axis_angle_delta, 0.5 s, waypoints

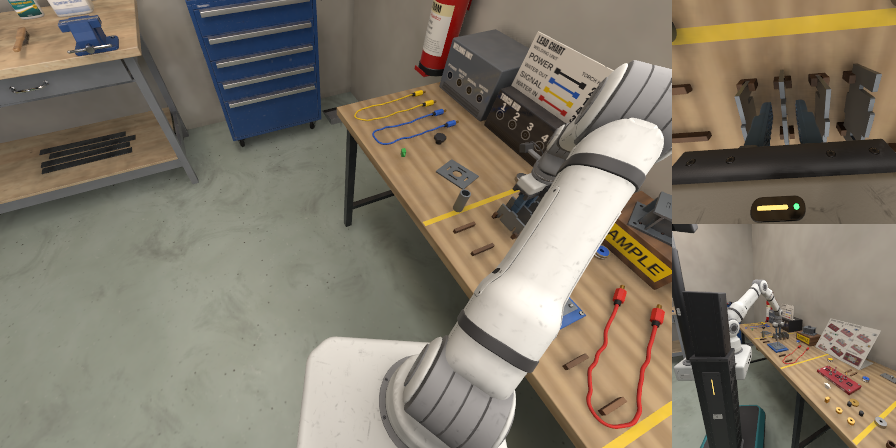R 573 -336 53, 0 0 -100, 46 -89 0, 26. Base. Head 4 54. Camera -3 155 712, 59 4 -81, 6 -100 0

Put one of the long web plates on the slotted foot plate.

position: 0.0 0.0 0.0; gripper: 0.0
base: 0.0 0.0 0.0
